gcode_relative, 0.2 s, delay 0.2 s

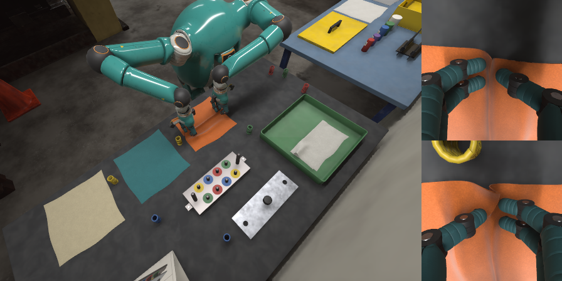R 318 -390 15, -3 0 -100, -100 3 3, 12, tips 0 -14 143, 12 16 145, -12 15 145. L 323 -199 15, -4 0 -100, 100 -3 -4, 10, tips 0 13 142, 12 -14 145, -12 -14 145. Base. Camera 802 -612 777, -42 30 -86, 64 76 -5

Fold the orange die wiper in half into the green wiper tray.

T1 G91 G1 X0.0 Y0.0 Z0.0 A0.0 B0.0 C0.0 S39.1
T1 M100 (thumb) 0.0 -2.7 0.6
T1 M100 (index) 0.0 1.1 0.4
T1 M100 (middle) 0.0 1.0 0.4
T2 G91 G1 X0.0 Y0.0 Z0.0 A0.0 B0.0 C0.0 S41.2
T2 M100 (thumb) 0.0 4.3 0.2
T2 M100 (index) 0.0 -1.7 0.3
T2 M100 (middle) 0.0 -2.6 0.3
